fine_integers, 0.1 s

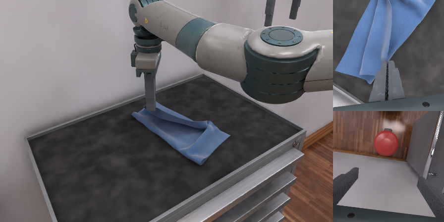R 691 61 1158, 0 0 -100, 0 100 0, 128. L 639 656 1045, 0 5 -100, -78 62 3, 2. Camera 59 961 1468, 71 -43 -56, -55 -83 -5
69126,6105,115798,-2,-31400,25,12800,63940,65608,104503,-13498,28082,714,201

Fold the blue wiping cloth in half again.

69152,6170,115757,0,-31395,31,12800,66538,63644,107335,-11256,29190,2236,299
